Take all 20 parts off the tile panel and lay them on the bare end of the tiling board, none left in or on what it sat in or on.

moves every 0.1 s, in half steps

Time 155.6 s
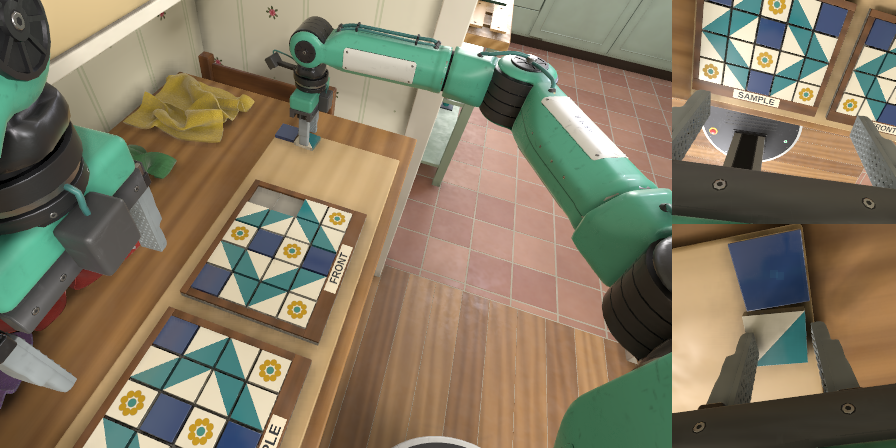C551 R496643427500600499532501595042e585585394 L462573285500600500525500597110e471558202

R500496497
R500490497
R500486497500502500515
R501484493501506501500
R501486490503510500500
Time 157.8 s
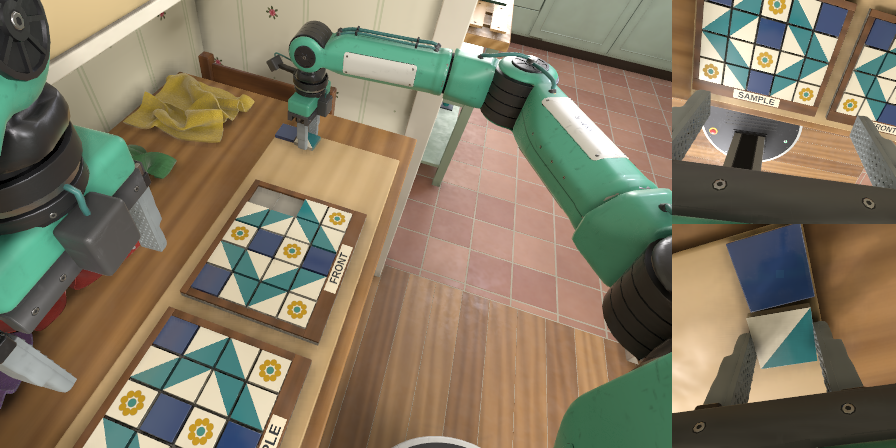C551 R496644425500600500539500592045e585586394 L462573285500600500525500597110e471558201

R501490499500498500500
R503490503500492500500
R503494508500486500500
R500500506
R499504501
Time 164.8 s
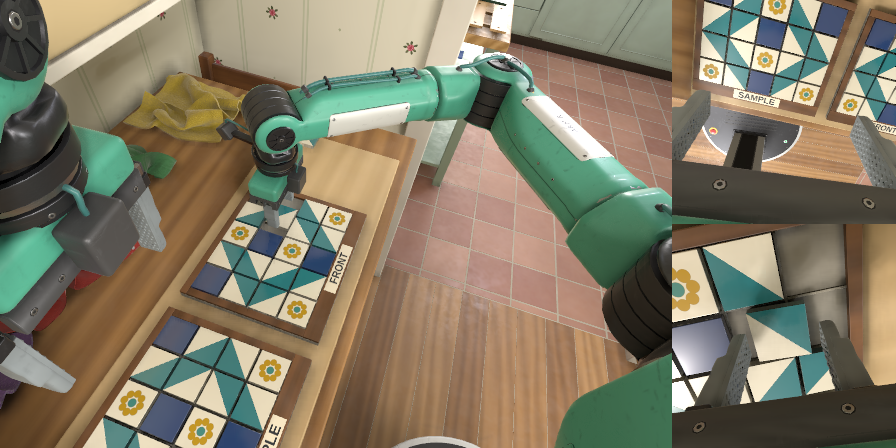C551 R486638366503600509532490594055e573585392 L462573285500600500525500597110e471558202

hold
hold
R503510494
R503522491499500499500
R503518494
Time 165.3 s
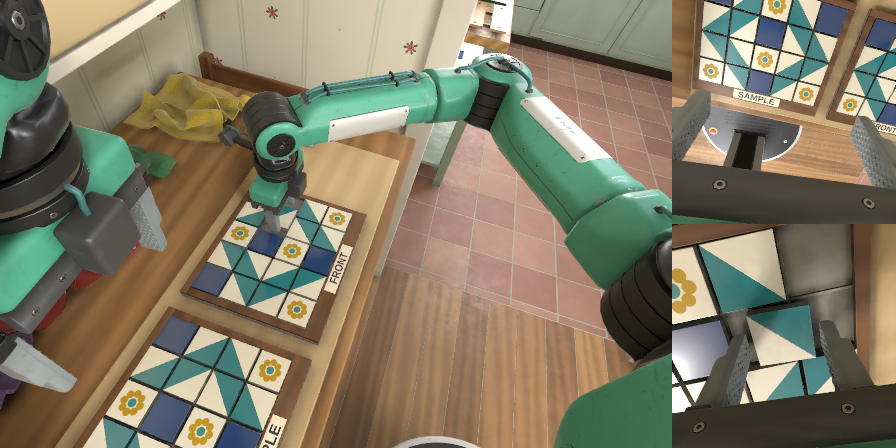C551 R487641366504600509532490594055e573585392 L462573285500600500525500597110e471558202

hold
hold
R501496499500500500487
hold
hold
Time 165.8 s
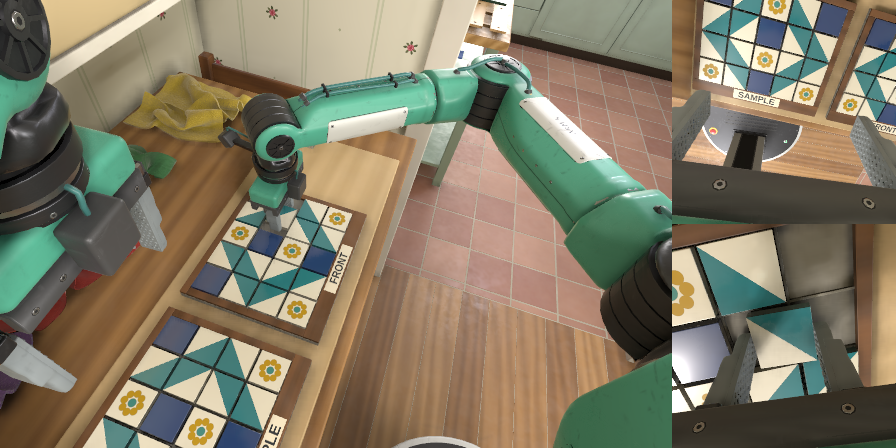C551 R487641366504600509532491594045e573585392 L462573285500600500525500597110e471558202

hold
R501496496
R501486496501500501496
R501474499
R504470507
R509474520497500500500
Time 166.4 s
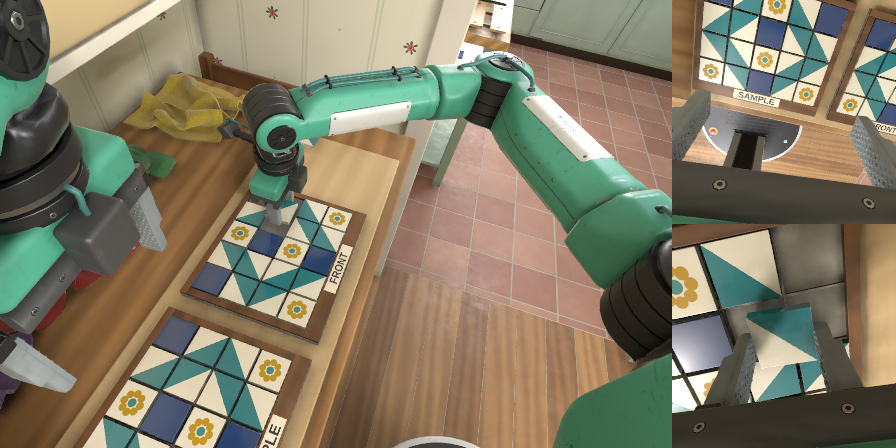C551 R487637367503600509532490594045e574584392 L462573285500600500525500597110e471558202

R518482539
R525488558497500500500
R531494572499500501500
R534496580497500503500
R537498586496500501500
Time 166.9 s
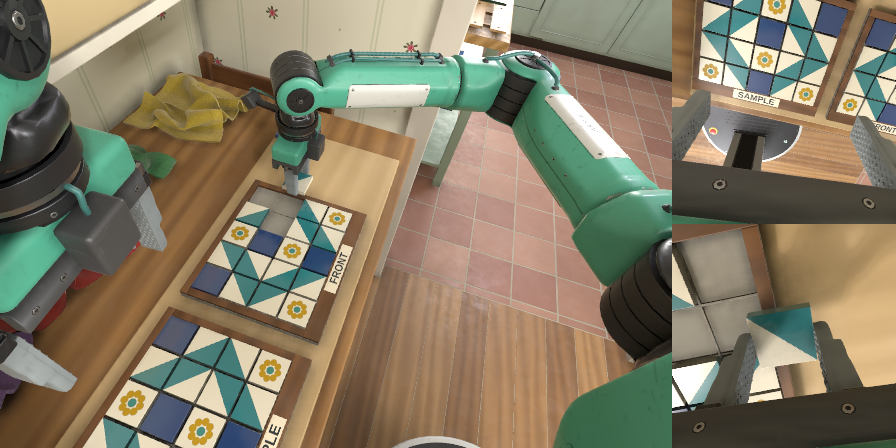C551 R494635385502600506532494595045e585584394 L463573285500600500525500597110e471558202

R537498586
R535496587499500501500
R534496586497500503500e531490502
R535496584
R535496584497500503500
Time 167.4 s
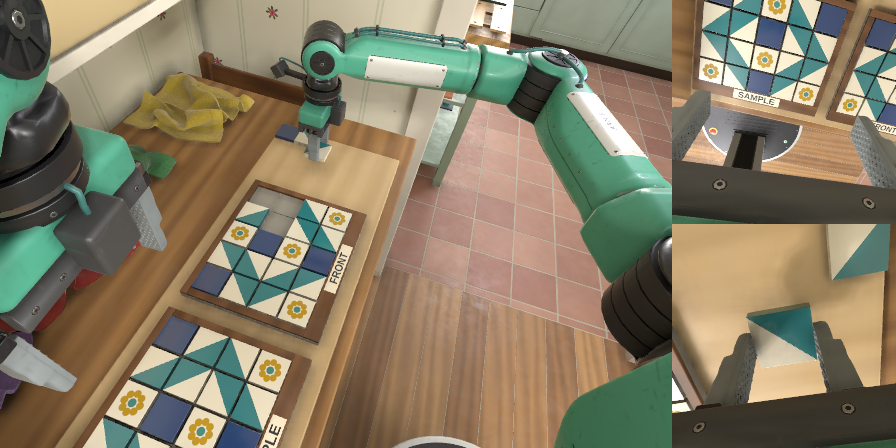C551 R503635409501600502532498595045e595582395 L463573285500600500525500597110e471558202

R534504577
R528510566497502500500
R520518545
R512522525500500500500
R506524511
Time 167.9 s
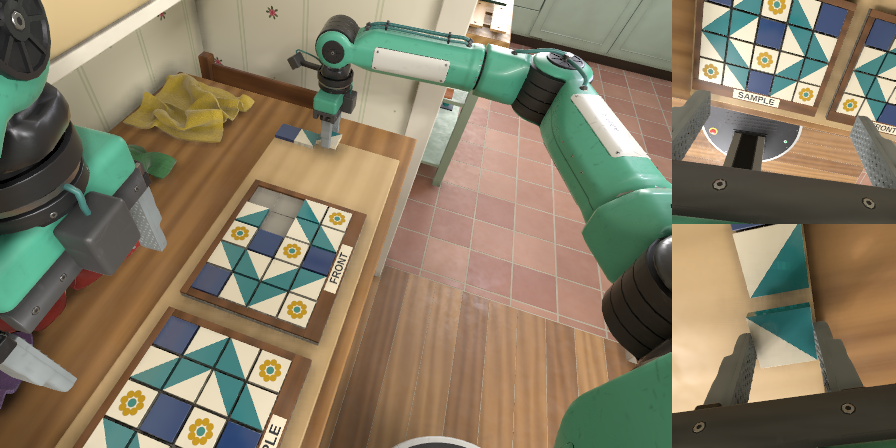C551 R508640422500600500532500595045e598583395 L462573285500600500525500597110e471558201

R501524501
R499520499
R496514499
hold
R499498499
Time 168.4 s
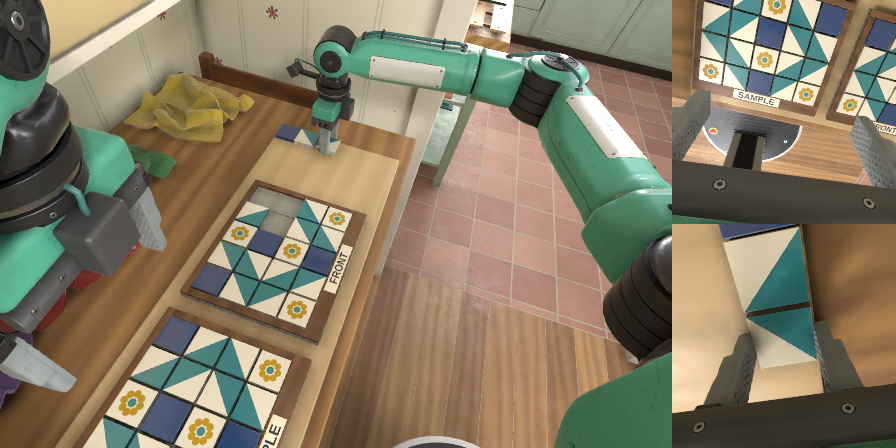C551 R508644423501600500532500595045e597584395 L462573285500600500525500597110e471558201

hold
hold
R501498496500500500514
R501498496500500500512
hold
R501496499
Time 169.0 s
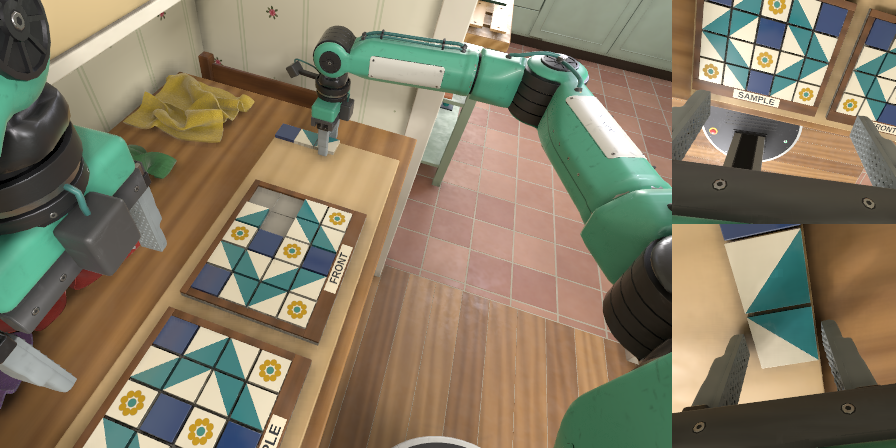C551 R508644423501600500532500595057e597584395 L462573285500600500525500597110e471558202

R501494499
R501482499
R501468496500500500481
R498458487
R493456476499498501500
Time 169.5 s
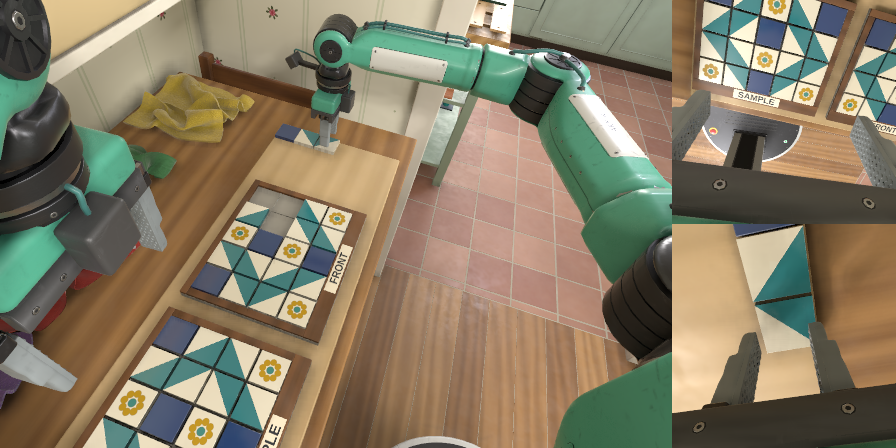C551 R507638421500600500532500595038e597583395 L463573285500600500525500597110e471558202

R484468456
R476482435496496501500
R471492418494496503500
R468496410493494502500e477500500
R466496406494494500500e470500499
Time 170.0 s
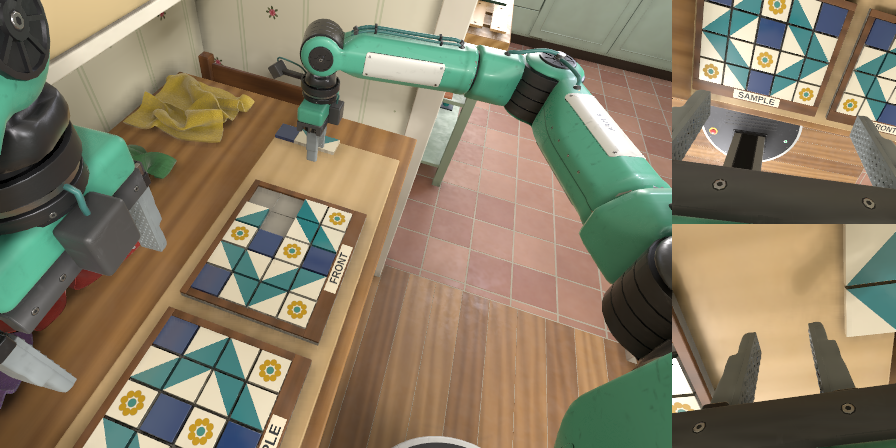C551 R500635402499600496528505596038e595583395 L462573285500600500525500597110e471558202

R465496404493494502500e467502499
R466500403493496502500e465500499
R468498404493496502500e459506496
R466496406494494503500e456506496
R466498406494494503500
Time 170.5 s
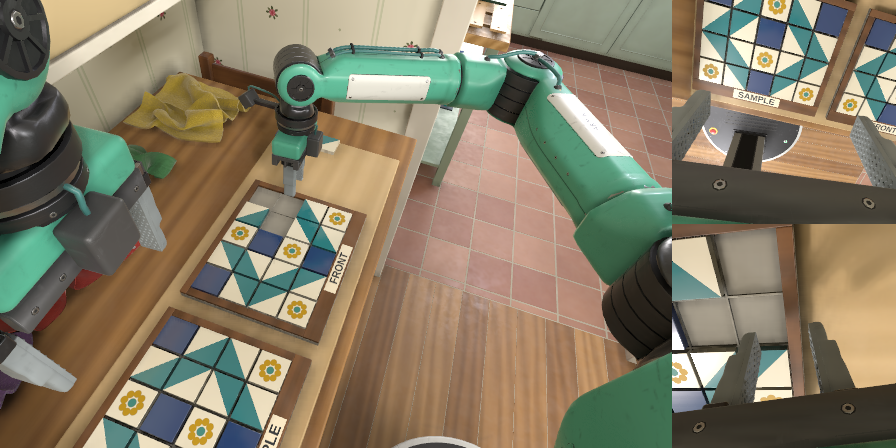C551 R490635377498600490523510597038e586583394 L462573285500600500525500597110e471558202

R466496406493494502500
R466496406493494502500
R469502414496496501500
R475506425496496501500
R484510448
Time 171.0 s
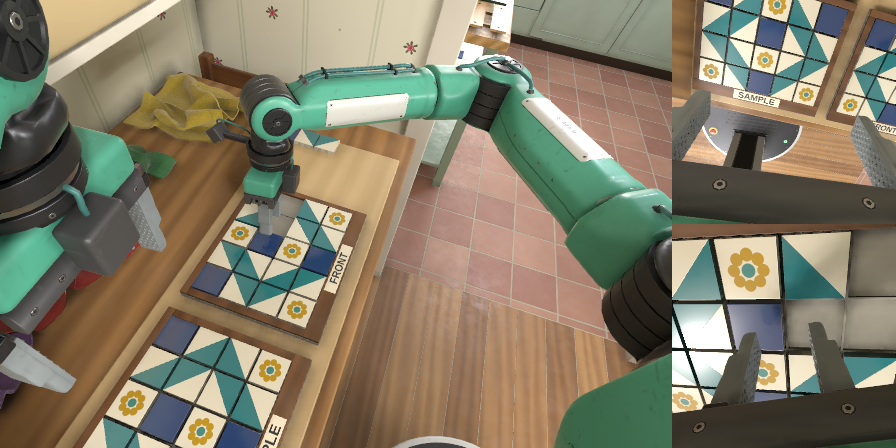C551 R483636357498599486519514597038e574586392 L462573285500600500525500597110e471558202

R491512466497498500500
R496508485
R500500494499500501500
hold
hold
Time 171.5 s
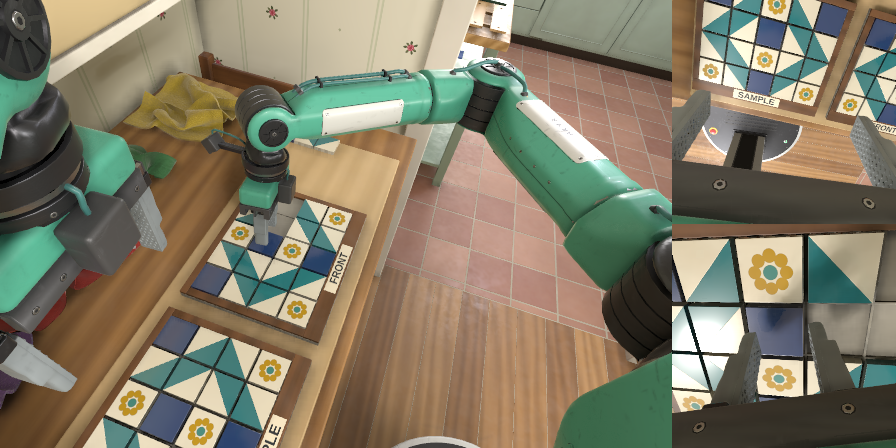C551 R481637353497599484519516597038e571587392 L463573285500600500525500597110e471558202

R501508499
R501518499
R501516499e496502499
R501508496e496498499
R498502490e493496499
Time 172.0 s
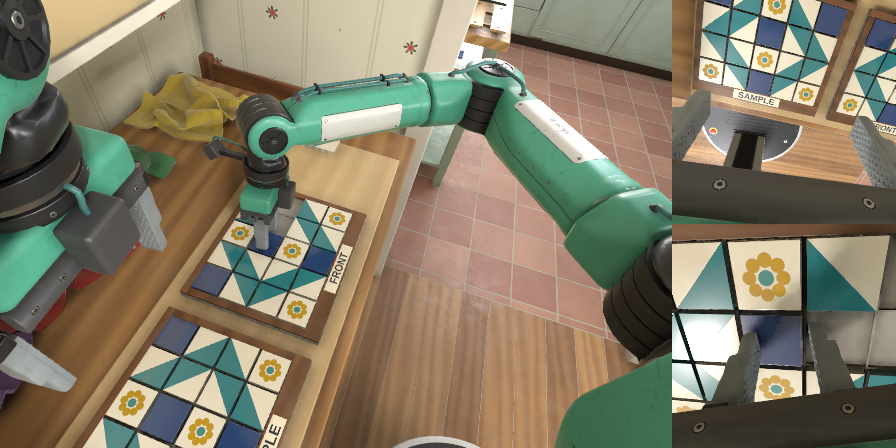C551 R481641353497599484519516597038e571587392 L462573285500600500525500597110e471558202

R497498483e489502497
R497492486
R500486492
R497484492
R496486493
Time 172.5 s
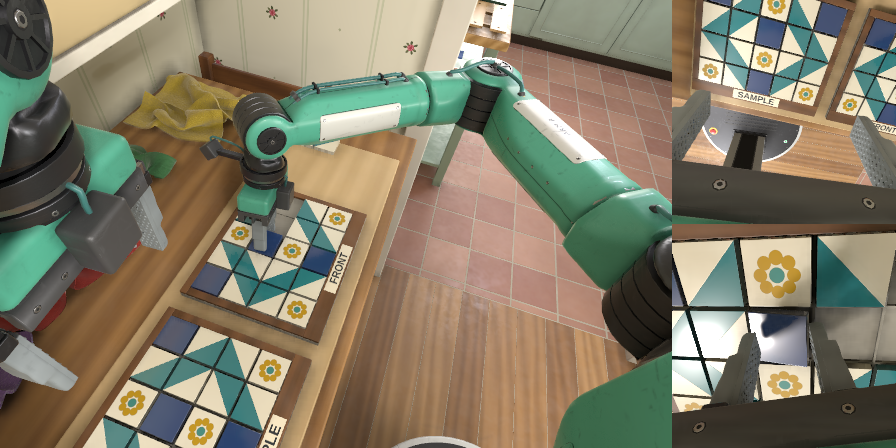C551 R481639351497599485519515597039e570587391 L463573285500600500526501597110e471558202

R493492496
R491498497
R494504497
R500510497
R504514501
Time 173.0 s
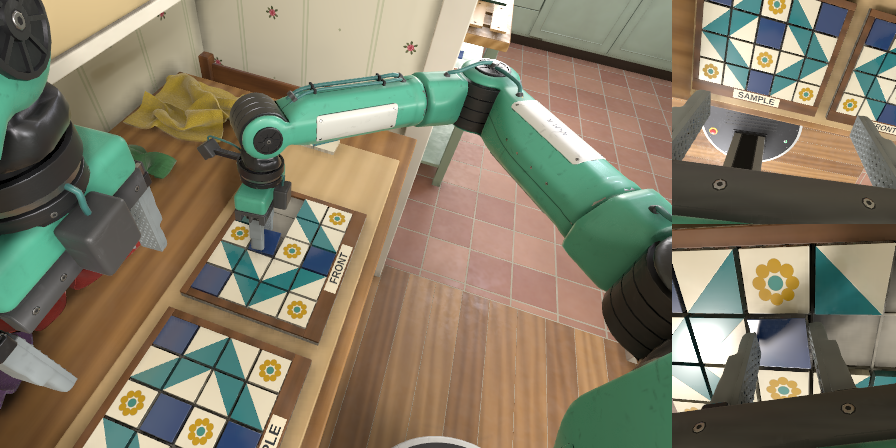C551 R480640352497599485519515597039e569587391 L462573285500600500525500597110e471558202

R507512504
R510506510
R513502515
R513502521
R510502521
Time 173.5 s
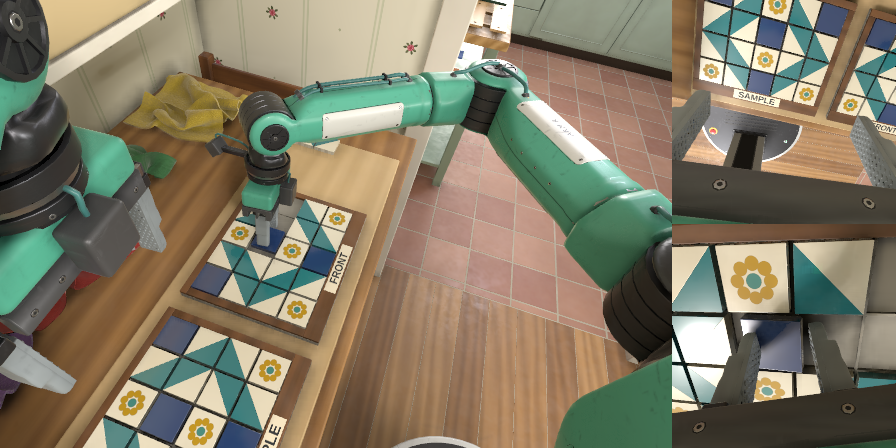C551 R481641355497599484518516597039e572587392 L463573285500600500525500597110e471558202

R507494513
R504486504504502499516
R503480494515508496500
R504482487527514493500
R504486484534516491500
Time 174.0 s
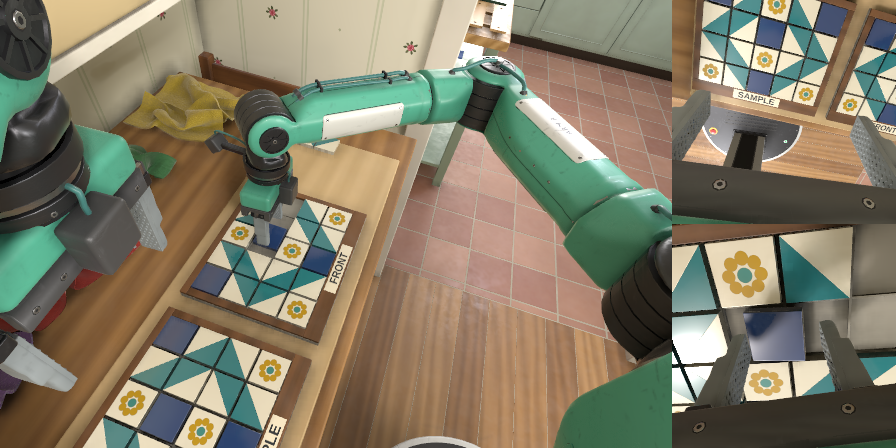C551 R482639356499600494524506597055e571586392 L463573285500600500525501597110e471558202

R503492486532516492500
R501496490521510495500
hold
hold
hold
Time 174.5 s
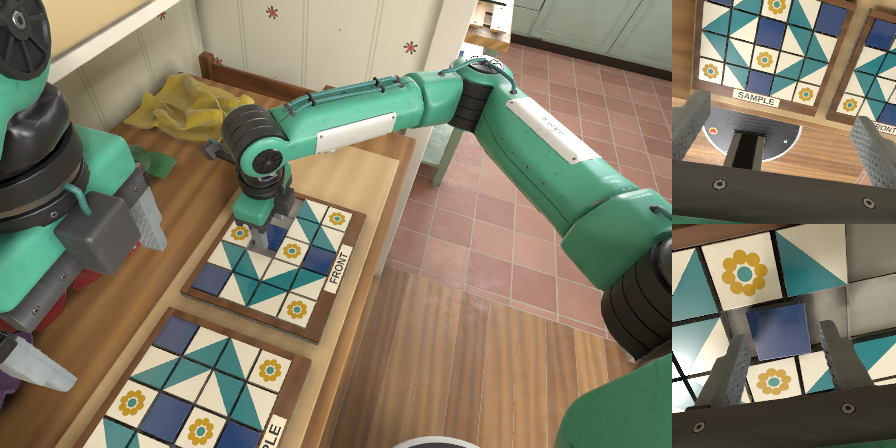C551 R483638354503599510532490594055e565585390 L463573285500600500525501597110e471558202

R501512496500502500500e496500499
R503522494e496502499
R503516497
R503504497
hold
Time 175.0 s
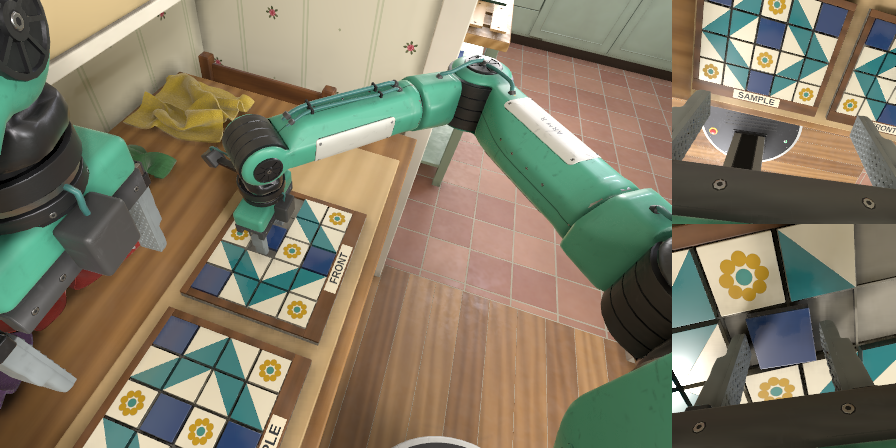C551 R483641354503599510533490594055e565585390 L462573285500600500525500597110e471558202

R501498496500500500487
hold
R501498499
hold
R501496499
R501486499500500500496
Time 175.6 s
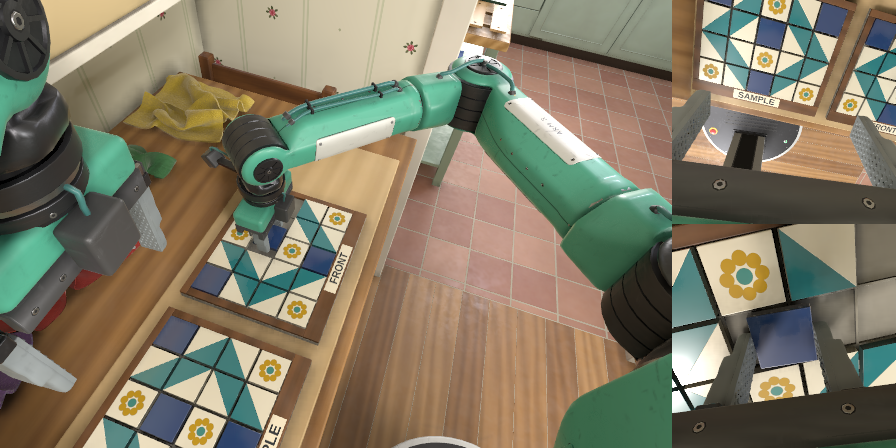C551 R483641354503599509533490594045e565585390 L462573285500600500525500597110e471558202

R501474499
R506470506
R513474518
R525482538497500500500
R535488556
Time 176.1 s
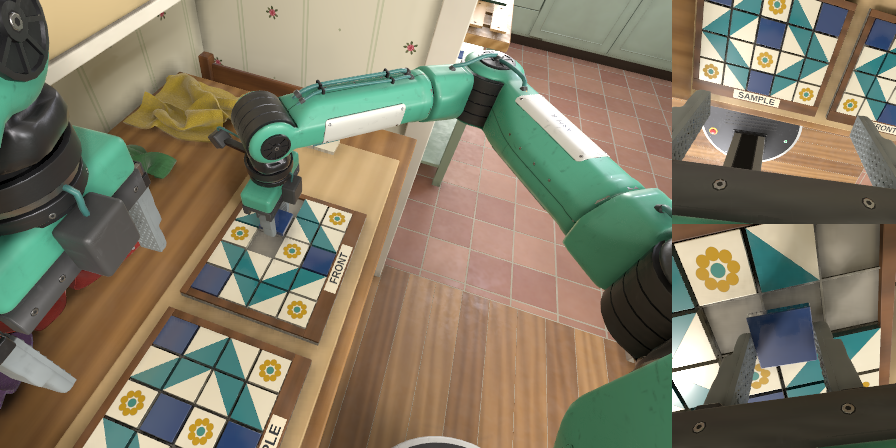C551 R486635360503600508533491594045e569584391 L462573285500600500525500597110e471558202

R543494570496500501500
R549496579
R551496583499500501500
R551496583499500501500
R551498583497500500500
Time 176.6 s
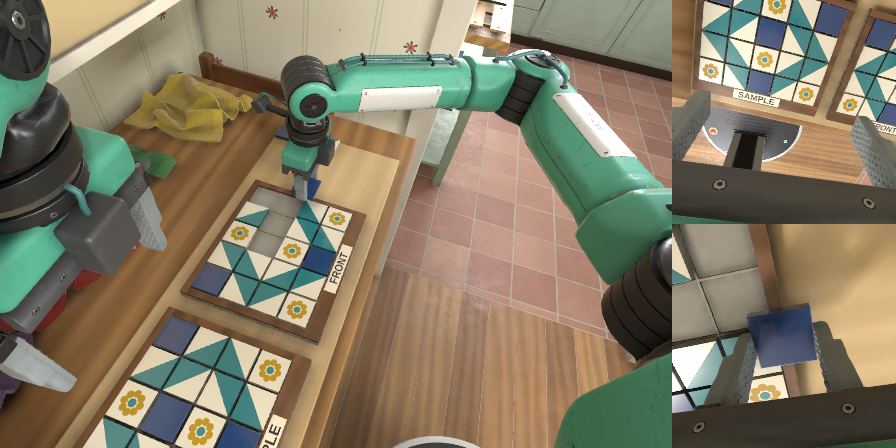C551 R499635382502600505532494594045e588583394 L462573285500600500525500597110e471558202

R552496584496500501500
R551496586
R552496584499500501500
R551498583499500501500
R549498581499500501500
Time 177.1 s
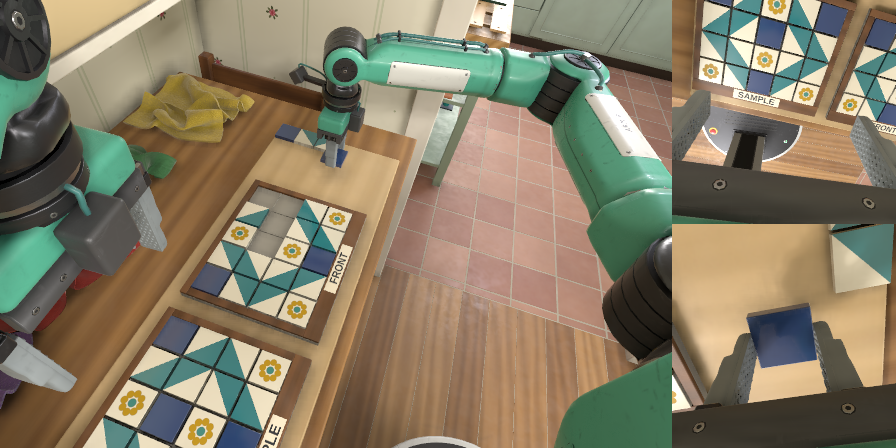C551 R512635405501600502532498595045e604582394 L462573285500600500525500597110e471558202

R545504574497500500500
R539510563497500500500
R527518543
R517524525
R509526511
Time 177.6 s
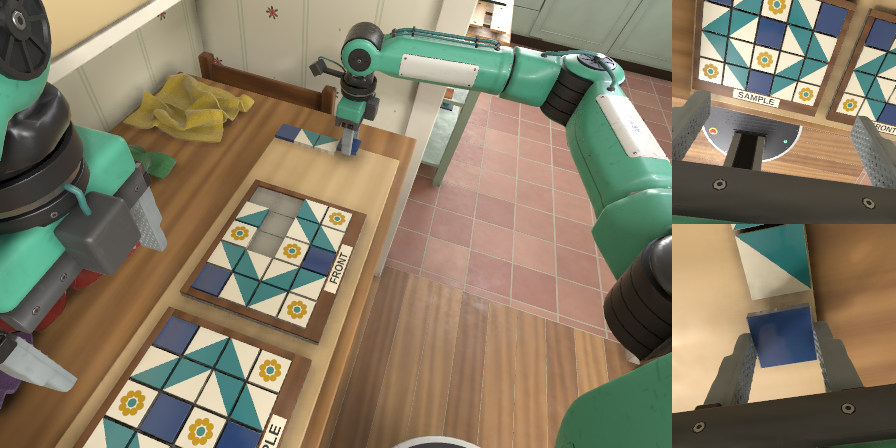C551 R520640418501600500532500595045e610582394 L462573285500600500525500597110e471558201

R503524503
R499518499
R496512499
R496506499
R499500499499500501500
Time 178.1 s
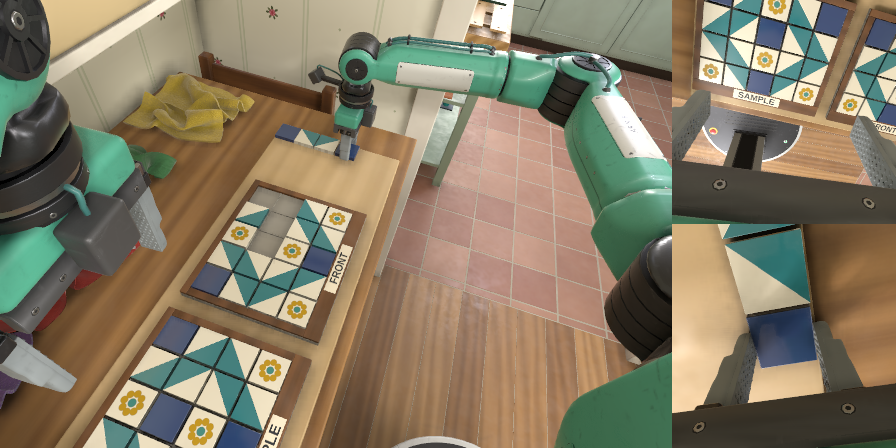C551 R519644419501600500532499595045e609582394 L463573285500600500525500597110e471558202

hold
hold
R500498497500500500514
R500498497500500500512
hold
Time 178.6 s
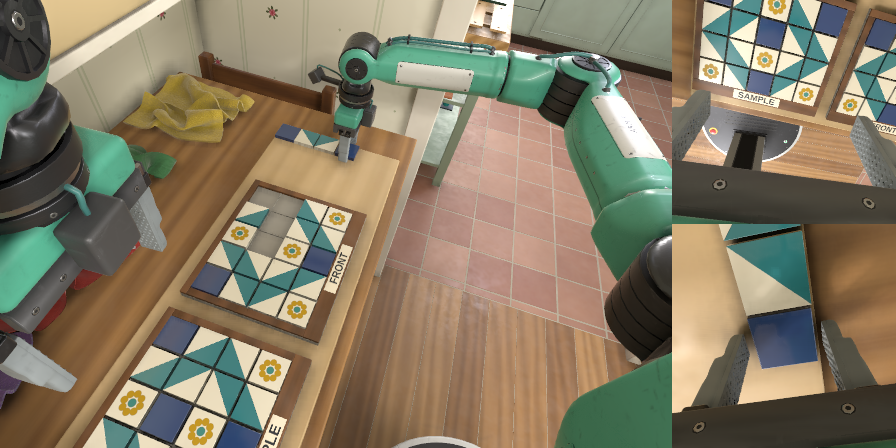C551 R519644419500600500532500595057e609582394 L462573285500600500525500597110e471558202

R503498497
R503494497
R503482497
R500466497500500500481
R494458489
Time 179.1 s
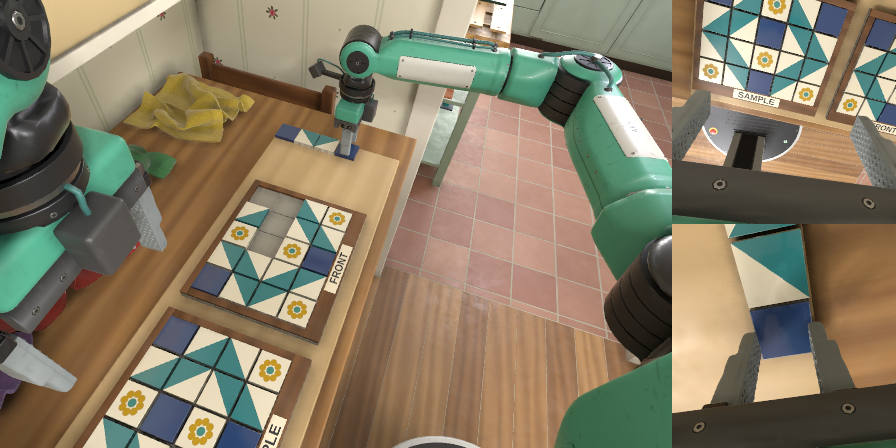C551 R519640419500600500532500595038e609582394 L463573285500600500525500597110e471558202

R490456476
R480468455499498501500
R468482438496496501500e476496502 Le501500504
R459492421496496501500
R454494413496496501500
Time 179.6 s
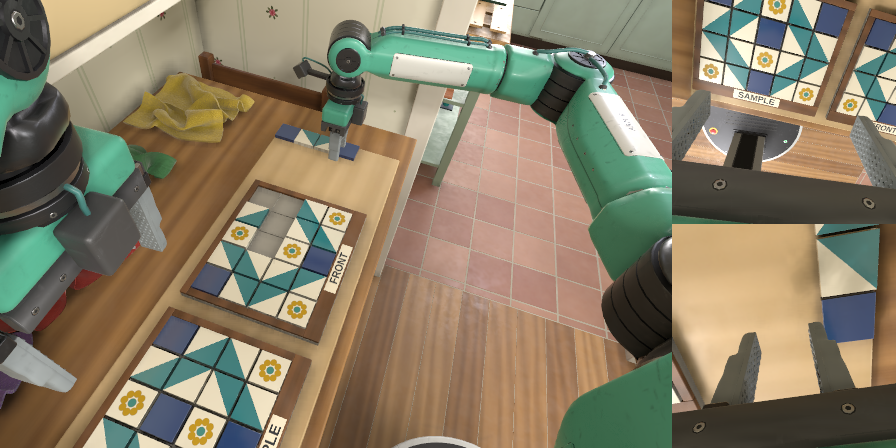C551 R512635406499600498530502595038e605581394 L462573285500600500525501597110e471558201

R452498406494494500500
R452498406494494500500
R453498407494496503500
R453498407494496503500e446500501
R453498407493496502500
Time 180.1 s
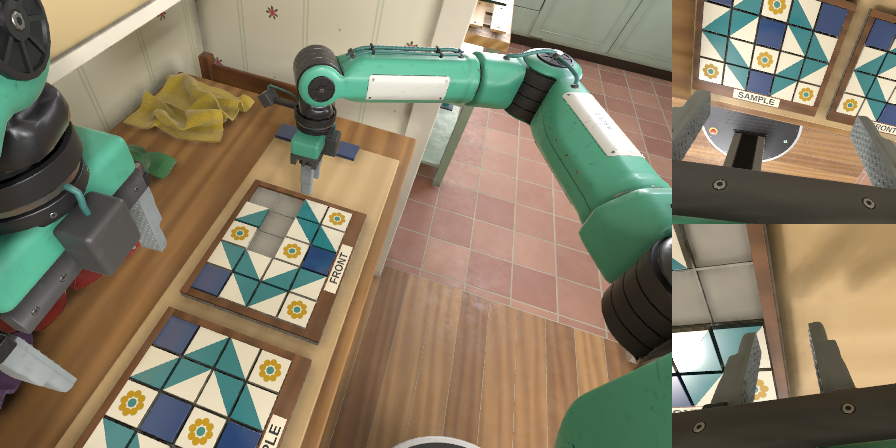C551 R499635382499600493526507596038e593582395 L462573285500600500525501597110e471558202

R452496406494496503500
R453498407496494501500
R453498407496494501500
R453498407493496502500
R454498410493496502500e426504484
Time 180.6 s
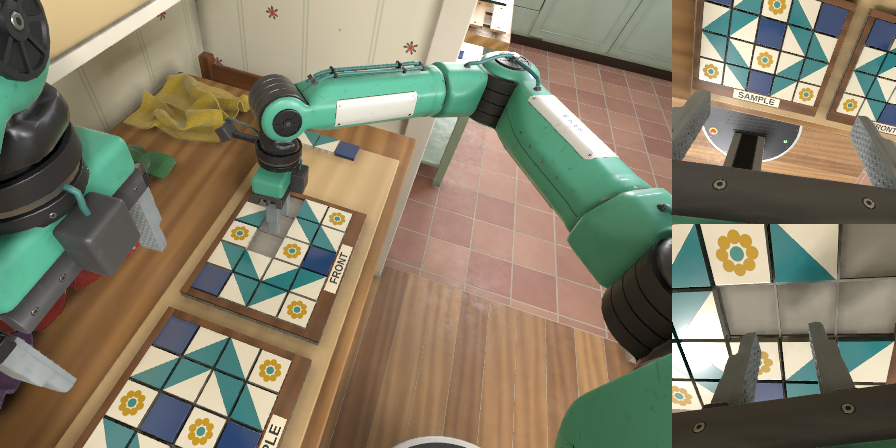C551 R485635355498599487521513597038e576584393 L462573285500600500525500597110e471558202

R458502417496496501500e430502483
R464506428497496503500e445502485
R475510448e457510486
R485510469497498500500e473512490
R494506486e486508495
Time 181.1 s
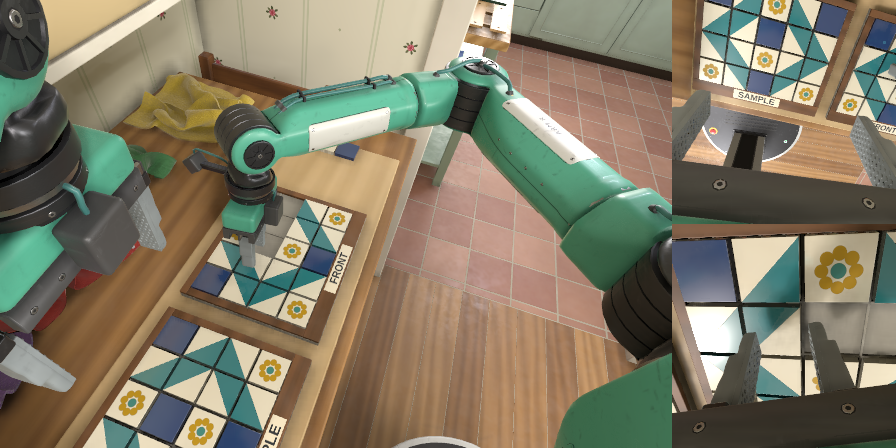C551 R477638341498599485519515597038e563585389 L462573285500600500525500597110e471558202

R500502494e496504499
Re496500499
hold
hold
R500506497
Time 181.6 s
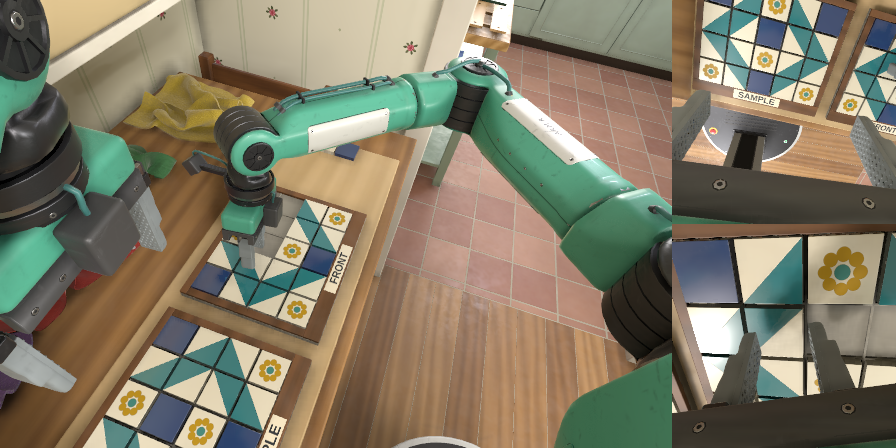C551 R477638341498599485518516597038e563585389 L462573285500600500525500597110e471558202

R500514497501500501500
R500514497
R501508496
R501504490
R498500484
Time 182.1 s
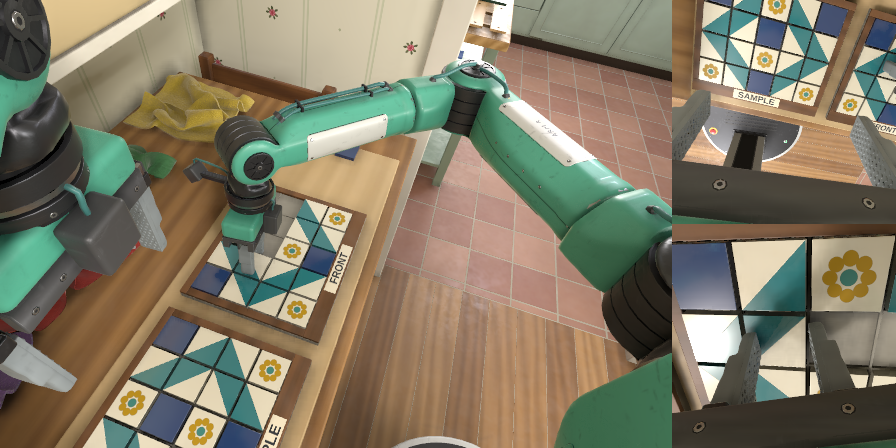C551 R477641340497599485518515597038e563587389 L463573285500600500525500597110e471558202

R498492487
R497486492
R496484493499500501500
R496486493
R494492494
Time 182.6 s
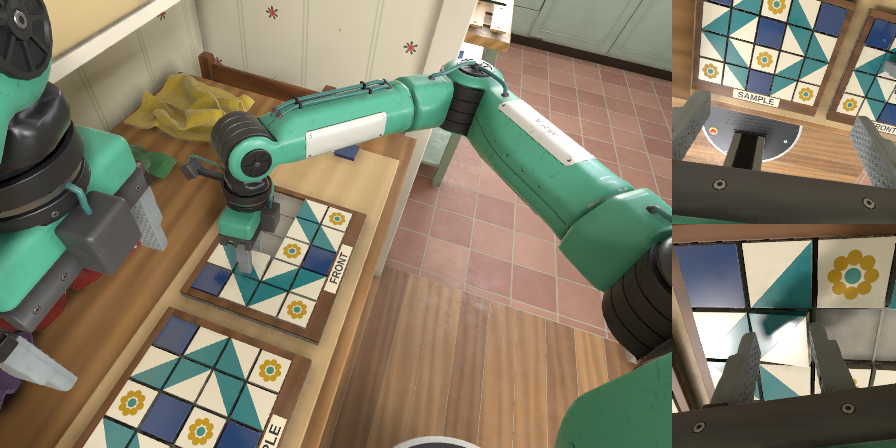C551 R476639339497599485519515597039e562586389 L463573285500600500526501597110e471558202

R493498496
R494504497
R500510497
R504514501
R507514504
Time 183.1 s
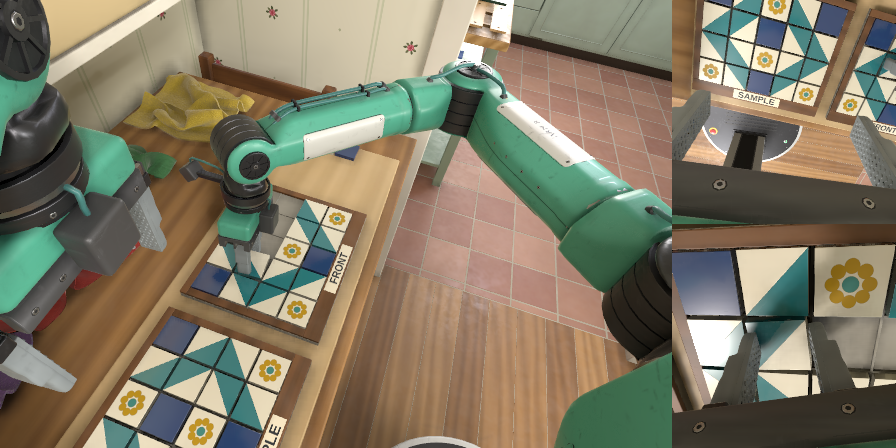C551 R476641340497599485519515597038e561587389 L462573285500600500525500597110e471558202

R510508510
R512502517
R513502521
R512500520
R507494513
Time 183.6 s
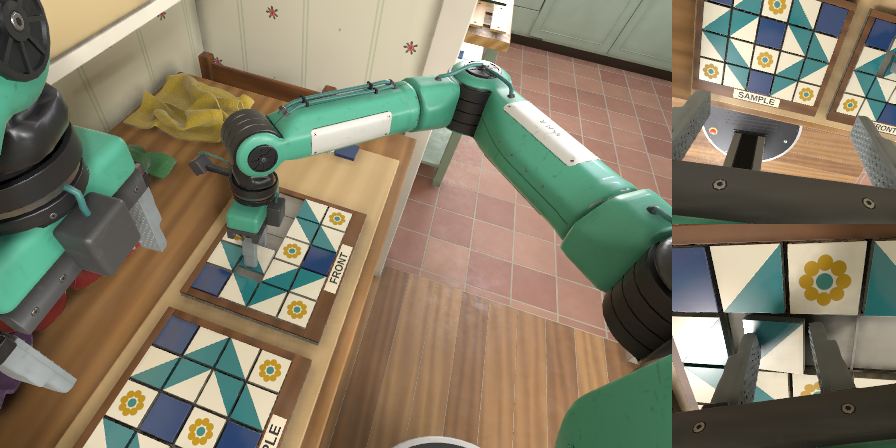C551 R478641344497599484518516597038e565587390 L462573285500600500525500597110e471558202

R504486504504502499516
R503480494515508496500
R503482489527514493500
R504488484532518492500e456480485
R503490486532518492500
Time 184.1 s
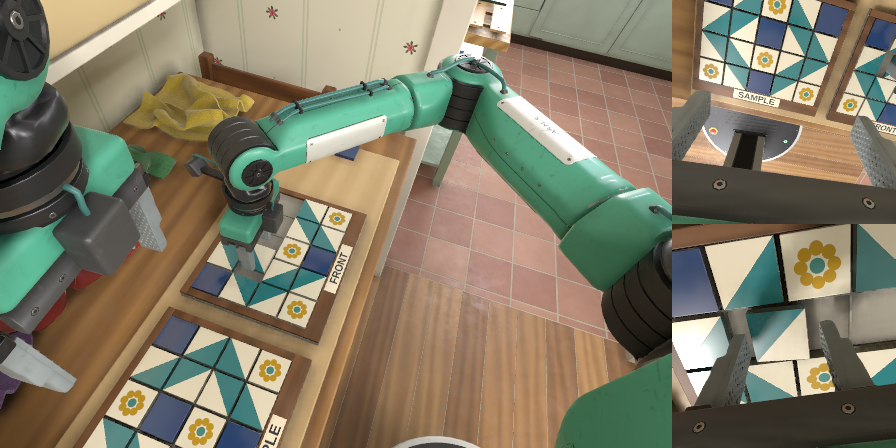C551 R478638343500600500528499596055e560584388 L462573285500600500525500597110e471558202

R503494491521510495500
hold
R503498500501500499500
hold
hold
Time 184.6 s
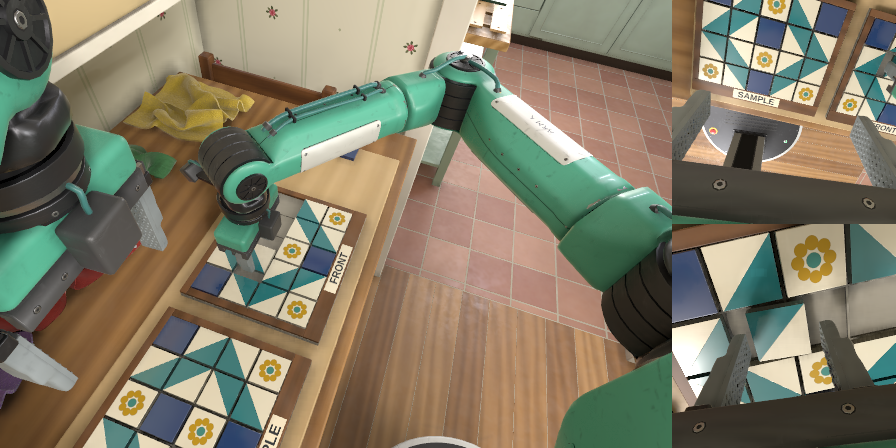C551 R478638343503599510532490594055e556583387 L463573285500600499525501597110e471558202

hold
hold
R504512496
R504524493499500501500
R503518494
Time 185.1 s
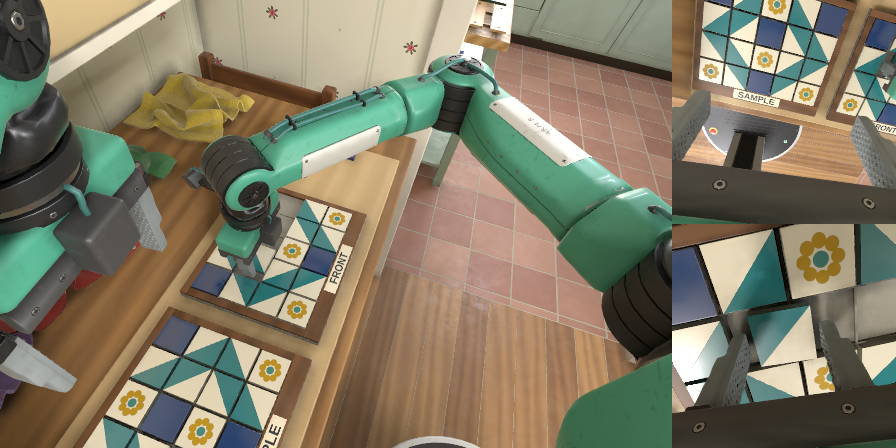C551 R479641342503600509532490594055e556584387 L462573285500600500525500597110e471558202

hold
hold
R501498499500500500487
hold
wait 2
R501496499
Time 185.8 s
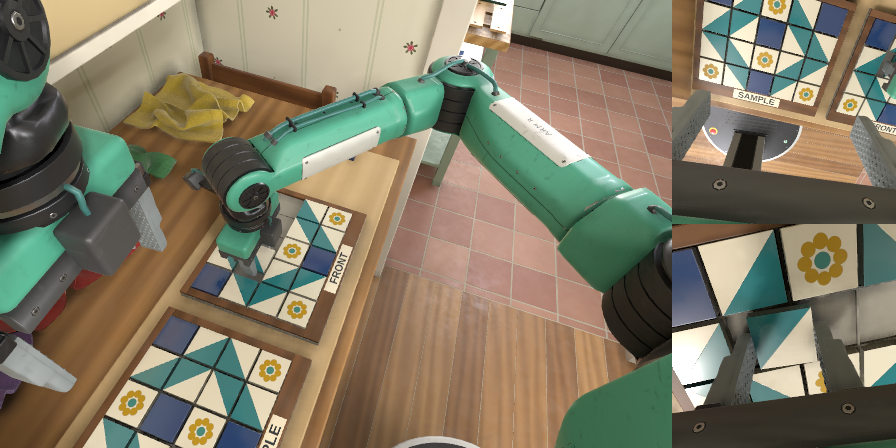C551 R479641342503600509532491594045e556584387 L462573285500600500525500597110e471558202

R501486499500500500496
R501474499
R509470506
R516474515
R529482536
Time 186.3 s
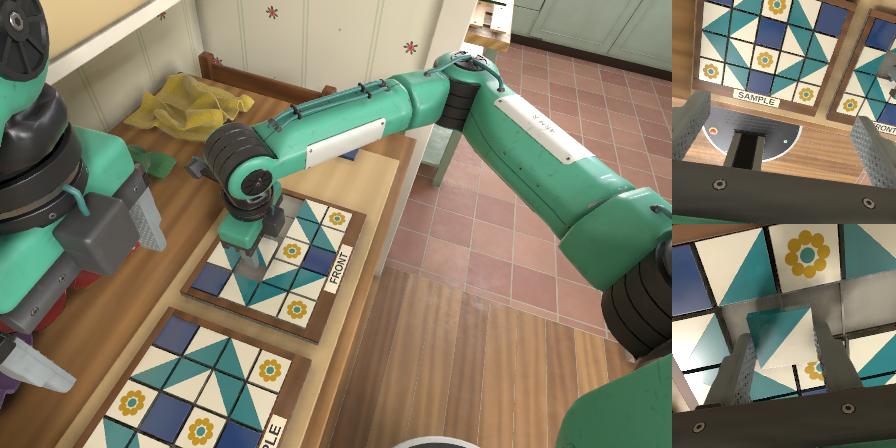C551 R480637343503600509532491594045e559583388 L462573285500600500525500597110e471558202

R542488555497500500500
R555492570
R560496578497500500500
R563498581497500500500
R562498580497500500500
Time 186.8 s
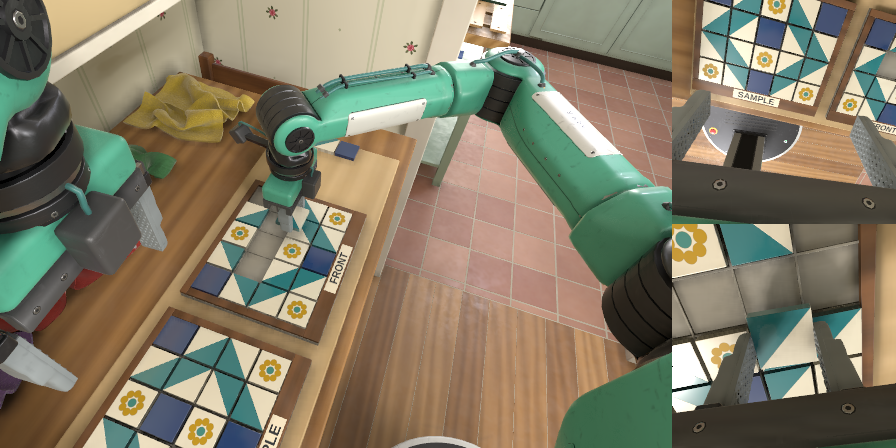C551 R494635363502600506532493595045e580582394 L463573285500600500525500597110e471558202

R562496580499502501500
R562496583499502501500
R562498583497500500500
R562498583497500500500
R562496583499500501500
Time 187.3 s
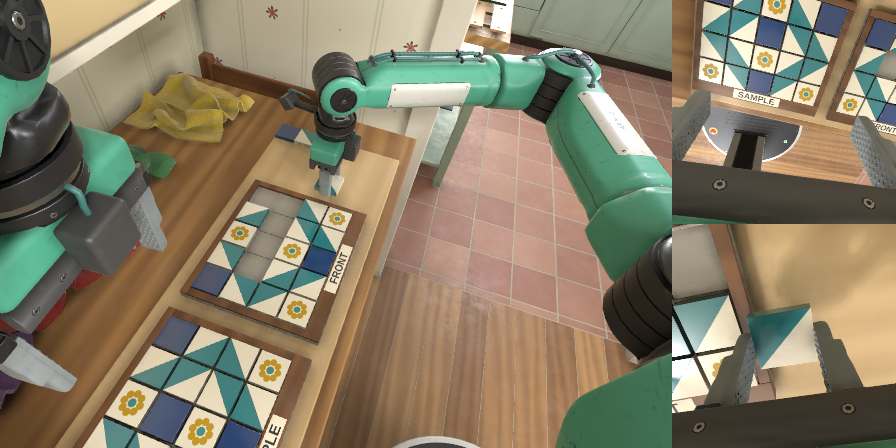C551 R510635386502600503532496595045e602581394 L463573285500600500525500597110e471558201

R562496583499500501500
R563498581499500501500
R562498580499500501500
R556502574499500501500
R548510563497500500500
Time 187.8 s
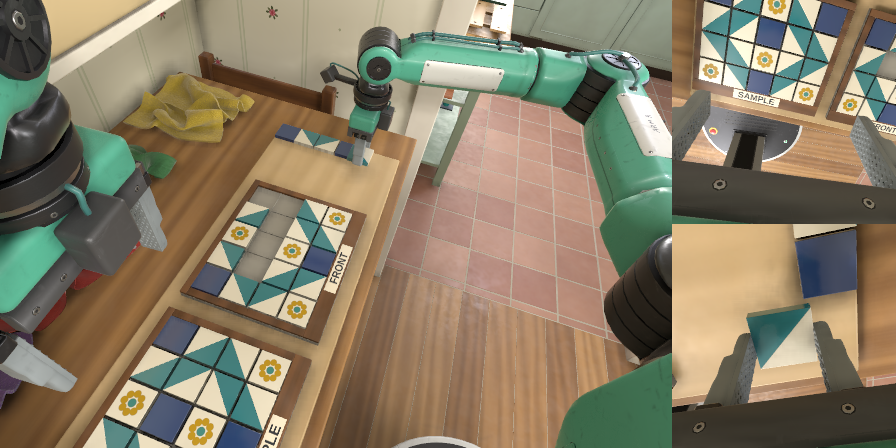C551 R526636408500600501532499595045e619579392 L463573285500600500525500597110e471558201

R536520543e518504496
R522524524e508506497
R510526510e500504500
R501524501e496500501
R497520500e492502503
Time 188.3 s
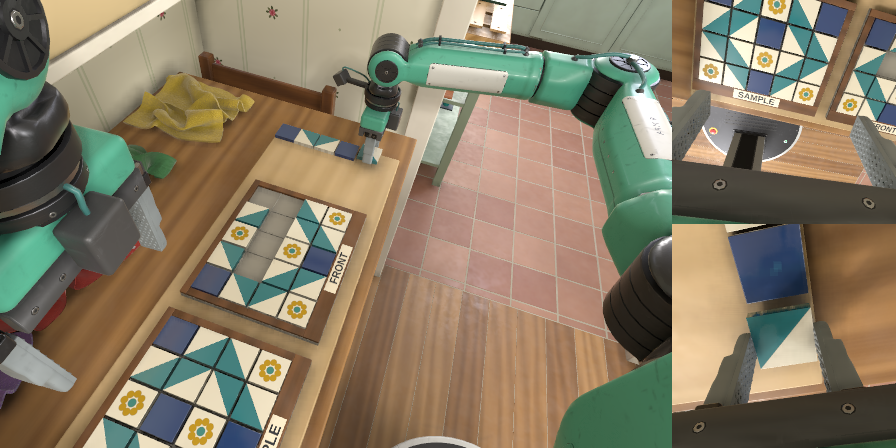C551 R531642415501600500532500595045e622580391 L462573285500600500525500597110e471558202

R494512500
R496506499
hold
hold
R501498499499500501514
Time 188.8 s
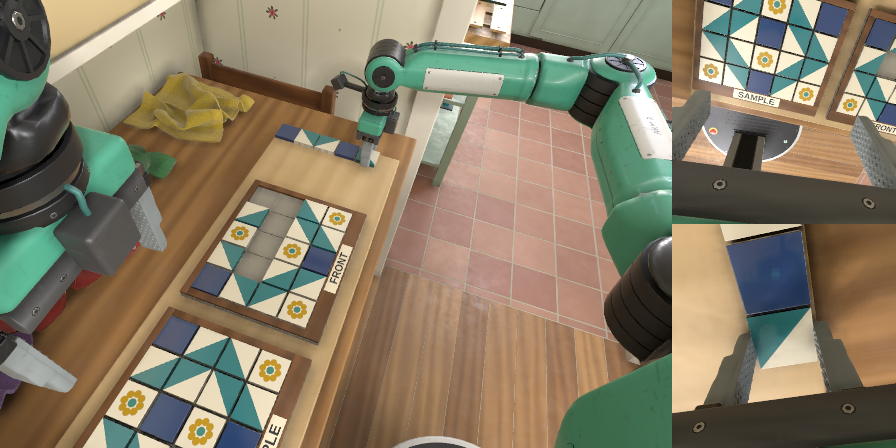C551 R530645415500600500532500595045e621580392 L463573285500600500525500597110e471558202

R501498499500500500512
R501498499500500500500
R501498496
R503488497
R503474497
